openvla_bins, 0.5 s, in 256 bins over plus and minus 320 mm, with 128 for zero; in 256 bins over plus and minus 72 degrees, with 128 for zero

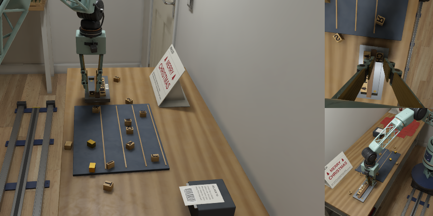R -307 -97 1627, -8 86 50, -98 2 -18, 33. Base. Camera 820, 7 -86 -51

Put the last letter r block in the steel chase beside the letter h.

140 149 88 127 147 139 66 128 128 128
